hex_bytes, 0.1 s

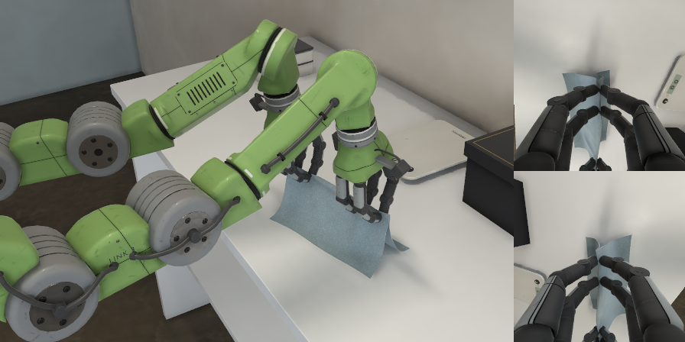R 144 604 852, 17 97 15, -75 23 -62, 0, tips 18 -8 148, 18 8 147, -18 8 148, -18 -7 148. L 38 606 986, 17 98 14, 75 -22 62, 0, tips 19 6 147, 18 -9 147, -18 -7 147, -18 7 147. Camera 1599, -4 52 85, 100 7 0

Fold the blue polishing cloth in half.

81D7717B187C82289BFFF8008008008008008008008008008008008007E38EF7C77807CB880FFF800800800800800800800800800800800800
